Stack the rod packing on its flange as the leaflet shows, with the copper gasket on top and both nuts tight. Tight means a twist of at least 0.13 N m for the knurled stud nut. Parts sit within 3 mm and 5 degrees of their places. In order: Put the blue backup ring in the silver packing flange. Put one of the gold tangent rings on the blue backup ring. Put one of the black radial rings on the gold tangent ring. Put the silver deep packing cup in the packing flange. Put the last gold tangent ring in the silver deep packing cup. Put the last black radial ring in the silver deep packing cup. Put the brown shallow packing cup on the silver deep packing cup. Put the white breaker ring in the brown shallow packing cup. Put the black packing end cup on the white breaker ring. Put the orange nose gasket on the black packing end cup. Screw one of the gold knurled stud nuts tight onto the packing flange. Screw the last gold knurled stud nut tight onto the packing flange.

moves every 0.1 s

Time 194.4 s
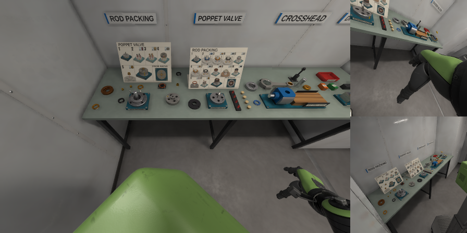C557 R606630261501600500567499574096t515488623i521606624m504606625r487607622e613516218 E542556

hold
R503498499501500499500
R508494497502501497500
R516489493505502494500
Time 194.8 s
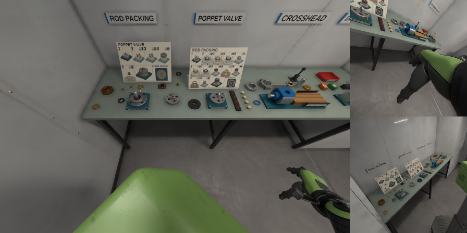C557 R608629260503600501568497574096t515488623i521606624m504606625r487607622e614517214 E542556

R524485489506503491500
R527483485507504489500
R527484483507505488500
R523487483506506489500
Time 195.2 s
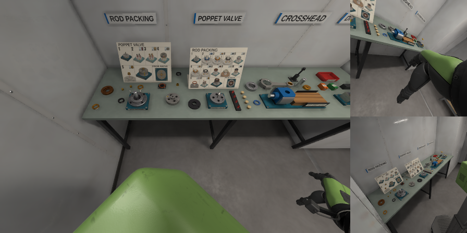C557 R620622255519597511570478568096t515488623i521606624m504606625r487607622e614525187 E542556

R520490484505506490500
R516494484504506491500
R513497485503507492500
R510500486502507493500
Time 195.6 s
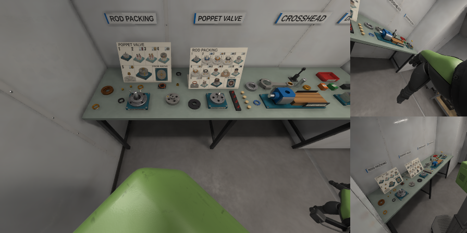C557 R627620248532594514573466560096t515488623i521606624m504606625r487607622e608546162 E542556

R506503490502506494500
R501505494502506496500
R497507498501505497500
R494509503501504499500
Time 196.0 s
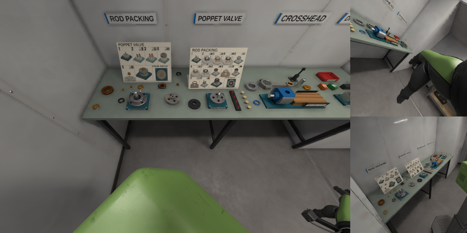C557 R628622246538592513575461553096t515488623i521606624m504606625r487607622e595575151 E542556

R491510508501503500500
R488509513501502501500
R484508518501500502500
R480507524501499503500
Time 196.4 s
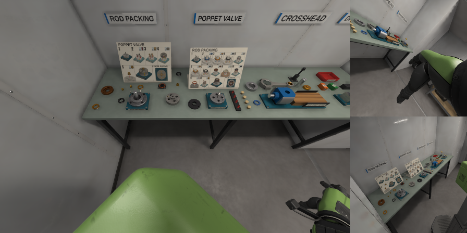C557 R622626251536592514577462551096t515488623i521606624m504606625r487607622e578605157 E542556

R478506529501497504500
R476503534502495504500
R474499537502494504500
R474495536502493504500
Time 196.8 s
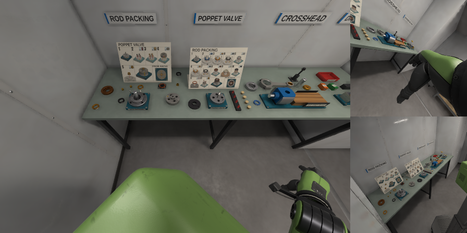C557 R613627263531594517576465555096t515488623i521606624m504606625r487607622e561627179 E542556

R476493534503493503500
R482494526503494502500
R488495518502496501500
R493497509501497501500
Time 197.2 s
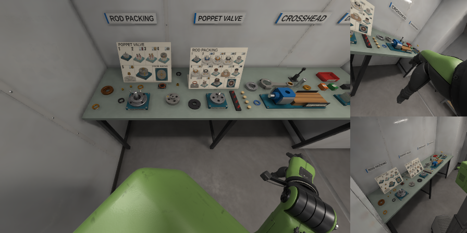C557 R605624275526594523572465560096t515488623i521606624m504606625r487607622e551635197 E542556

R497499504
R499500501
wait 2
Rm500498500
Ri498500500m500481499r500489501
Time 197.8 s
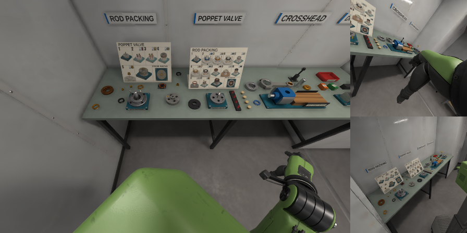C557 R605624276525594523572465561096t515488623i521606624m504604625r487606622e550635199 E542556

Ri496500500m500456485r500458494
Ri495500500m502445462r502437467
Rm502460457r503450448
Ri498500500m502483470r502479458
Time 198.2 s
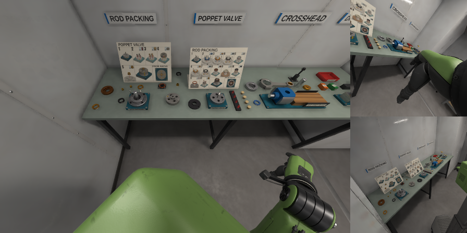C557 R605624276525594524572466560073t515488623i516605624m505547590r489543590e549635199 E542556

Rr501497480
Rm500499494r500499493
Rm500500495r500500495
B502500497
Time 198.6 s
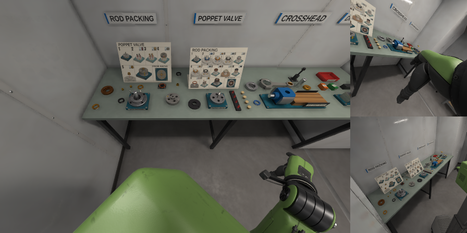C557 R605624275525594523572466560072t515488623i515606624m506543575r490540567e549635199 E542556

B508500490
B516500480
B525499470
R502501501 B533499459
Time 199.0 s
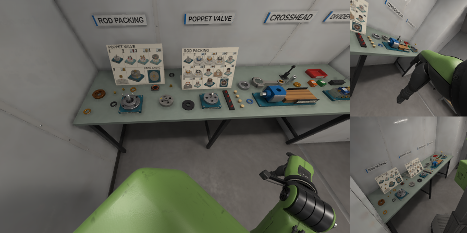C557 R605624276525594524572465560072t515488623i515606624m506543574r490540566e549635198 E542556

B541498450
B547498442
R501501500500500500500 B553497435
B558496429
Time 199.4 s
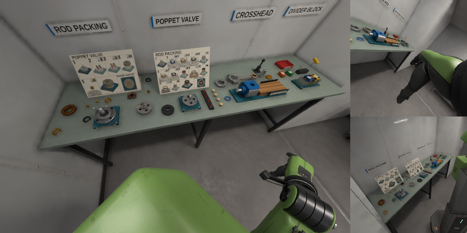C557 R605624275526594524572465560072t515488623i515606624m506543574r490540566e549635197 E542556

B563496423
R502500500 B566495420
B568495417
R501500499 B569494415
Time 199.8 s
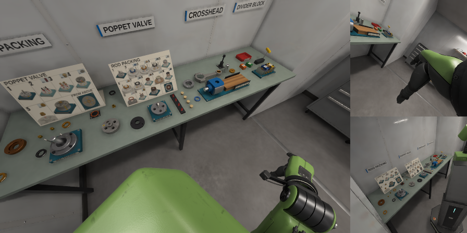C557 R605624275526594523572465560072t515488623i515606624m506543574r490540566e548635197 E542556

B570494416
B569494416
B567495420
B564495423
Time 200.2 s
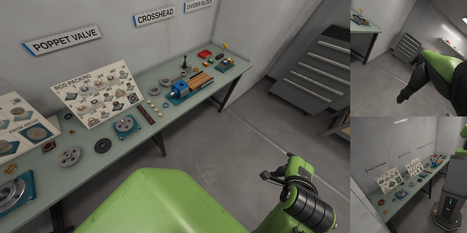C557 R605624275526594523572465560072t515488623i515606624m506543574r490540566e548635196 E542556

B560495428
B555496434
B549497442
B543497449
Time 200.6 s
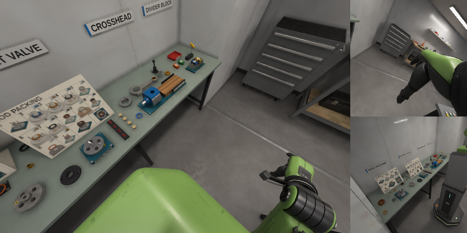C557 R605624275526594523572465560072t515488623i515606624m506543574r490540566e549635198 E542556

B535498457
R499499500 B527498468
B519499478
B511499487
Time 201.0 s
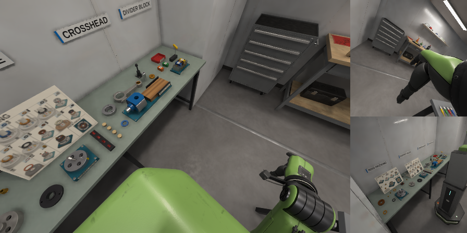C557 R605624275525594523572465560072t515488623i515606624m506543574r490540566e549635198 E542556

B504499496
B500499504
B499499511
B500499519
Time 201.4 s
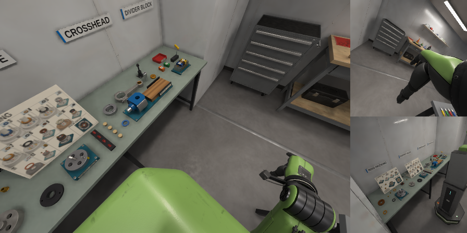C556 R605624275526594524572465560072t515488623i515606624m506543574r490540566e550635199 E542556

B500499527
R500501502 B500499535
B500499543
B500499549
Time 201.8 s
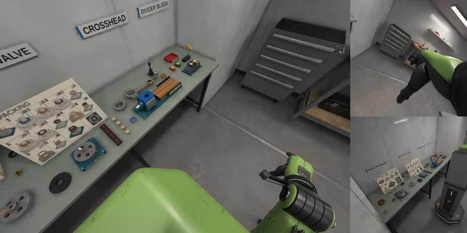C557 R605624276525594524572465561072t515488623i515606624m506543574r490540566e549635198 E542556

R499499501 B500499556
B500499562
B500499568
B501499573
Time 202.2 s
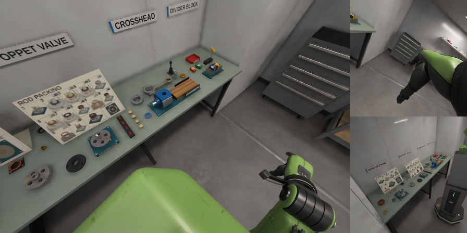C557 R605624276525594524572465561072t515488623i515606624m506543574r490540566e549635199 E542556

R499500500500500500500 B501499576
B501499581
R500500501 B500499584
B500499586
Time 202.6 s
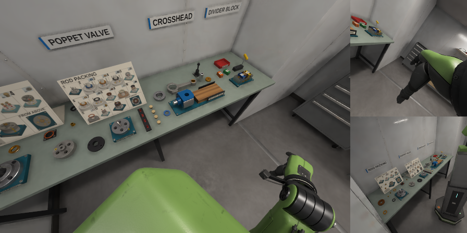C557 R605624276525594524572466561072t515488623i515606624m506543574r490540566e548635197 E542556

B501499587
B501499589
B501499590
B501499590
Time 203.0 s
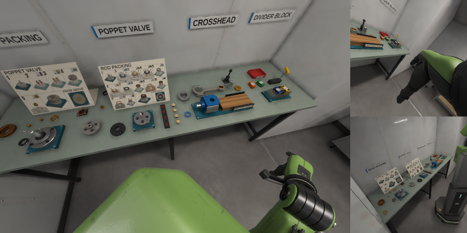C557 R605624276525594524572466561072t515488623i515606624m506543574r490540566e549635199 E542556

R499500500 B501499588
B501498587
B501498585
B501498582
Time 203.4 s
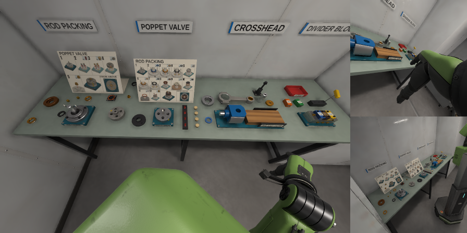C557 R605624276525594524572466561072t515488623i515606624m506543574r490540566e548635198 E542556

B501498578
B502498574
B502498569
R500500500 B501498565
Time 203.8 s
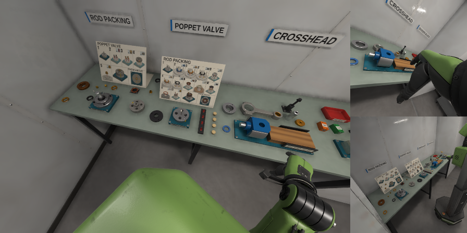C557 R605624276525594524572466561072t515488623i515606624m506543574r490540566e549635198 E542556

B501498559
B502498550
B502498544
B502498539
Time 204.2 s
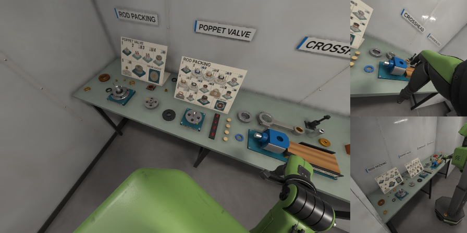C557 R605624276525594524572465561072t515488623i515606624m506543574r490540566e549635199 E542556

R500500500 B502498532
R500500499 B502498524
B501498517
R500500499 B501497509
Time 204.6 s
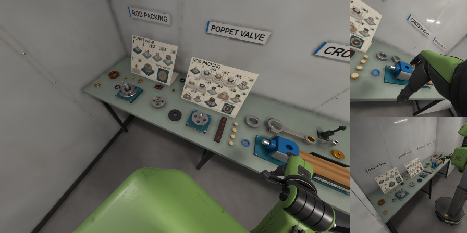C557 R605624276525594524572465561072t515488623i515606624m506543574r490540566e549635198 E542556

hold
hold
B500500500
E492499
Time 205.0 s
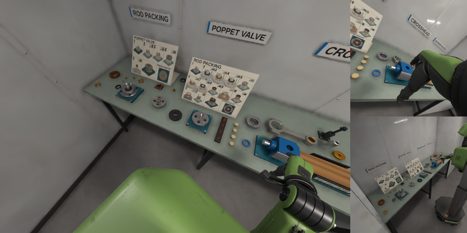C557 R605624276525594524572465561072t515488623i515606624m506543574r490540566e549635198 E542556

E470497
E438493
E404489
E375486
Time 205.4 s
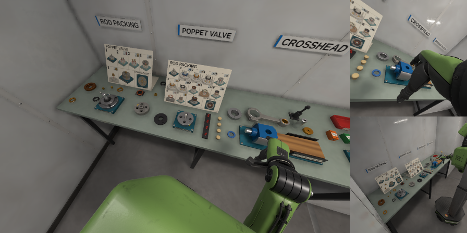C555 R590625300519594529554465577072t515488623i515606624m506543574r490540566e556635211 E527555

E355483
E347483
E351483
E369485
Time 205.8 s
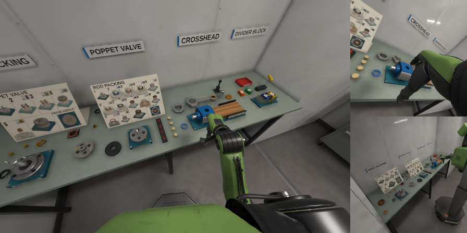C551 R542626335501594535506465594072t515488623i515606624m506543574r490540566e559637242 E496551

E396488
E432492
hold
hold
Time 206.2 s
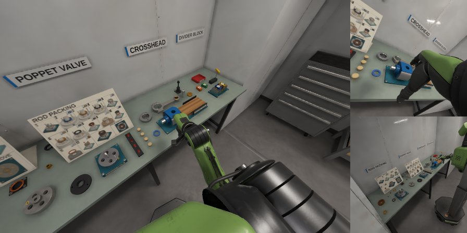C549 R501627343488594533472465590072t515488623i515606624m506543574r490540566e551637262 E475549

hold
hold
hold
hold
R499500503497501499500t500502500i500499500
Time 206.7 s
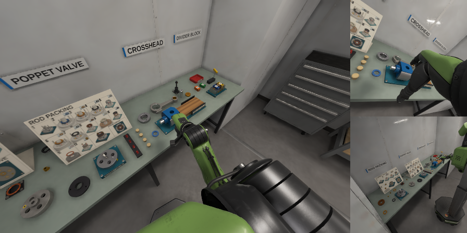C549 R500627343488594532471466589072t515488623i515605624m506543574r490540566e551637262 E474549

R497500507494501497500t500510502i500491502
R487500518488500494500t500513501i500488501
R476500527484498493500t500513499i500485496
R462498532484494493500t500511494i500488492
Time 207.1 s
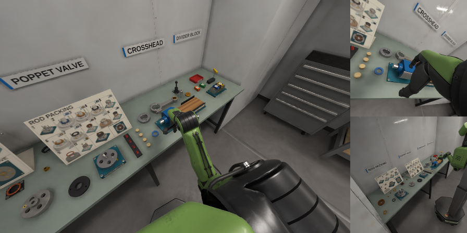C549 R494627350495599515468484594048t515503624i515588623m506543574r490540566e537636275 E474549

R454497532487489494500t500511487
R450495528491486496500t500504494i500496492
R449494523494485498500t500503494i500497494
R453495518496486499500t500503497i500497498
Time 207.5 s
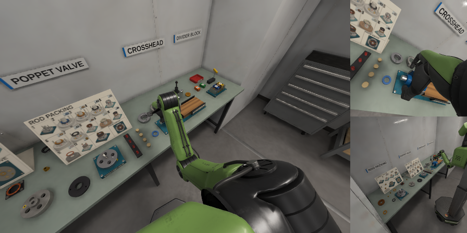C549 R474626360500600502450498587037t516511614i516582613m506543574r490540566e516627291 E474549

R460497514498488499500t499502497i499500499
R472500509500492500500
R482501505501495501500
R492501501
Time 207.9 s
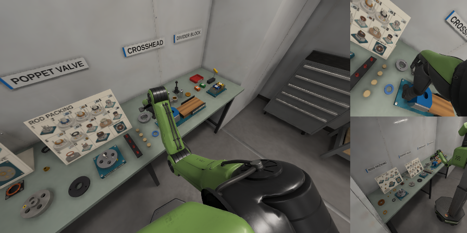C549 R463625363500600501441499581035t515512612i515582613m506543574r490540566e507622295 E474549

hold
R500501500500500500500
R500501500
hold
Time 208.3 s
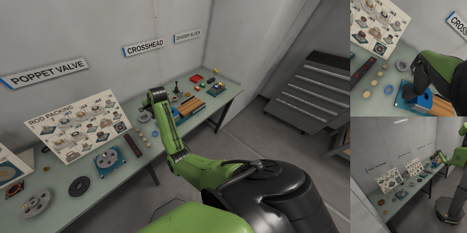C549 R463626363500600501441499581035t514512612i515582613m506543574r490540566e506622295 E474549

R500504500e500505500
R500513499e500513500
R500522499e500521499
R500526500e501524498
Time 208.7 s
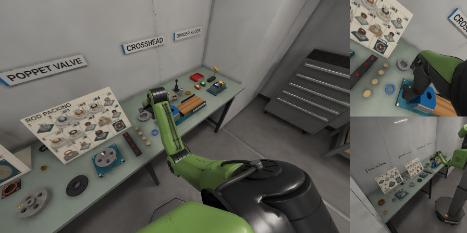C549 R463626363500600501441499581035t514512612i515582613m506543574r490540566e506621294 E474549

R500526501e501524498
R500524500e501523499
R500520500e500522500
R500514500e499518503
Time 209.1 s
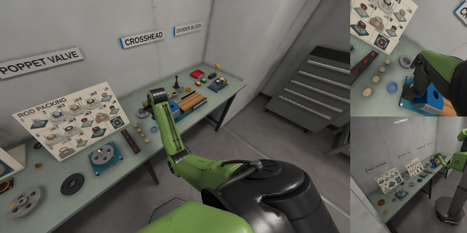C549 R463627363500600501441499581035t514512612i515582613m506543574r490540566e507621294 E474549

hold
hold
hold
hold
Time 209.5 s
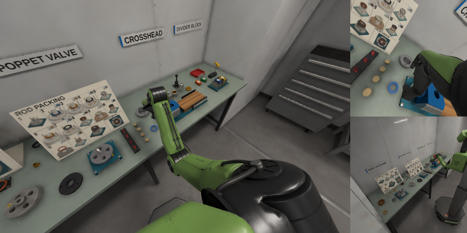C549 R463625363500600501441499581035t514512612i515582613m506543574r490540566e506622295 E474549

hold
R500504500
R500511501
R500525501
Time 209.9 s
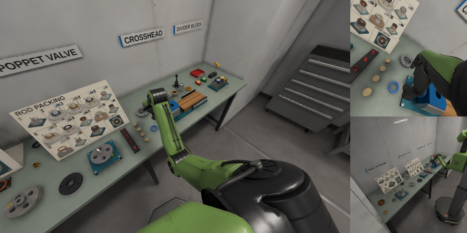C549 R463628364500600501441499581035t514512612i515582613m506543574r490540566e507622294 E474549

R500537501500501500500
R500540500
R500535499
R501524499
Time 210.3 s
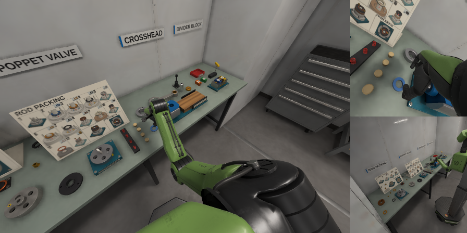C549 R463643364500600501442500581035t514512612i515582613m506543574r490540566e510627288 E474549

R501515499
R501507500
hold
R500500500
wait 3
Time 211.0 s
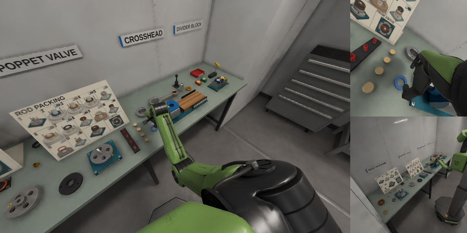C549 R463646363500600501442499582035t514512612i515582613m506543574r490540566e511628287 E474549

R500505499500501500500
R501512498
R501520497
R501523498
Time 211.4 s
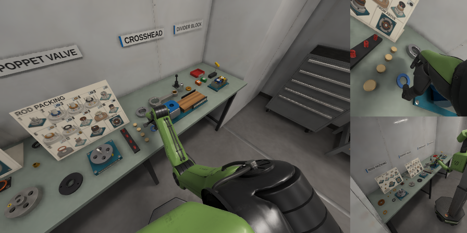C549 R464652363500600501443500582035t514512612i515582613m506543574r490540566e512629285 E474549

R501523499
R501519500
R501513500
R500508500
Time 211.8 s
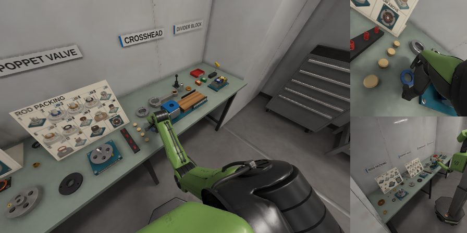C549 R464659363501600501443499582035t514512612i515582613m506543574r490540566e513630282 E474549

hold
hold
hold
R500501500
R500503500
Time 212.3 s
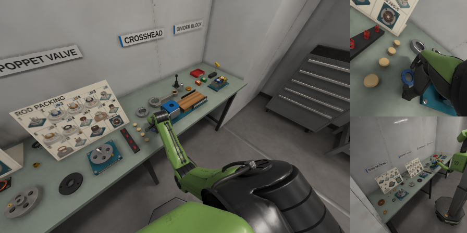C549 R464660363501600501443499582035t514512612i515582613m506543574r490540566e514630282 E474549

R500504500
R500505500500501500500
R500505500
R499505500
